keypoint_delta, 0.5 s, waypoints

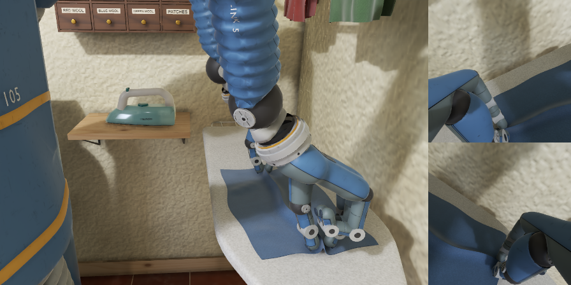R 202 393 543, 0 100 1, 99 0 12, 0, tips 26 67 198, 28 104 200, 11 70 120, -18 65 107. L 162 395 894, -1 100 0, -96 -1 -29, 0, tips 27 -47 196, 32 -72 197, 11 -69 115, -18 -65 103. Camera 1299, 0 34 94, 100 -1 0

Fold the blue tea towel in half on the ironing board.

R500504500496501499505501500t503526489i503472492m500500492r500500491 L500504500501499500501499500t502475494i504518492m500500490r500499491
